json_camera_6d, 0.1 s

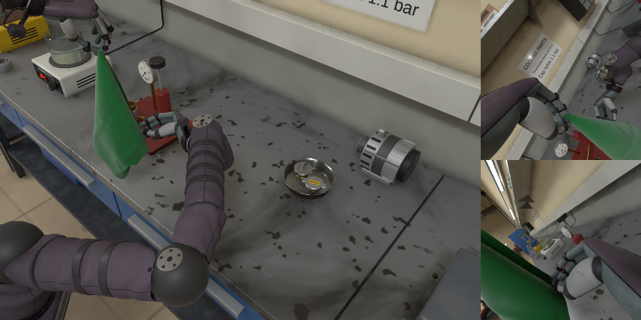R -260 -85 1077, -96 8 27, 14 -70 70, 0, tips 15 36 140, 22 45 142, 4 43 141, -12 43 136, -28 45 120. L -315 -248 895, 17 46 87, -92 40 -3, 0, tips 14 -34 140, 21 -45 142, 4 -45 141, -13 -43 136, -27 -44 121. Camera 856, 0 -73 -68
{"right": {"position": [-0.260, -0.085, 1.077], "rotation": [-0.239, -0.712, -0.660, 0.138, -0.698, 0.703], "gripper": 0.000, "thumb": [0.015, 0.036, 0.140], "index": [0.022, 0.045, 0.142], "middle": [0.004, 0.043, 0.141], "ring": [-0.012, 0.043, 0.136], "little": [-0.028, 0.045, 0.120]}, "left": {"position": [-0.315, -0.248, 0.895], "rotation": [0.361, 0.796, -0.486, -0.918, 0.396, -0.034], "gripper": 0.000, "thumb": [0.014, -0.034, 0.140], "index": [0.021, -0.045, 0.142], "middle": [0.004, -0.045, 0.141], "ring": [-0.013, -0.043, 0.136], "little": [-0.027, -0.044, 0.121]}}

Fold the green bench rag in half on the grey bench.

{"right": {"position": [-0.260, -0.085, 1.077], "rotation": [-0.239, -0.712, -0.660, 0.138, -0.698, 0.703], "gripper": 0.002, "thumb": [0.015, 0.030, 0.139], "index": [0.021, 0.055, 0.141], "middle": [0.004, 0.055, 0.140], "ring": [-0.012, 0.056, 0.136], "little": [-0.028, 0.057, 0.120]}, "left": {"position": [-0.314, -0.248, 0.895], "rotation": [0.361, 0.796, -0.486, -0.918, 0.395, -0.034], "gripper": 0.000, "thumb": [0.016, -0.048, 0.136], "index": [0.020, -0.036, 0.137], "middle": [0.004, -0.040, 0.139], "ring": [-0.013, -0.043, 0.136], "little": [-0.027, -0.045, 0.121]}}
